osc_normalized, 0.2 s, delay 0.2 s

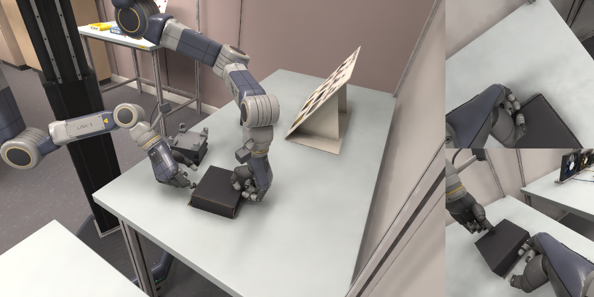R 418 188 35, 20 71 -68, 87 -45 -21, 27, tips 15 17 125, 15 76 125, 6 43 74, -10 40 66, -21 39 60. L 537 253 39, -48 -31 -82, -69 -44 58, 1, tips 17 -36 106, 18 -62 109, 7 -43 75, -10 -41 66, -22 -39 59. Base. Camera 904 -73 527, -65 48 -58, 58 82 3

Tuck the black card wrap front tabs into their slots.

[-0.002, -0.001, -0.016, 0.000, 0.000, 0.000, 0.39, 0.000, 0.000, 0.000, 0.000, 0.000, 0.000, 0.000, 0.000, 0.000, 0.000, 0.000, 0.000, 0.000, 0.000, 0.000, -0.003, -0.001, -0.019, 0.000, 0.000, 0.000, 1.00, 0.002, 0.007, -0.004, 0.000, 0.006, 0.000, 0.000, 0.000, 0.000, 0.000, 0.000, 0.000, 0.000, 0.000, 0.000, 0.000, 0.000, 0.000]
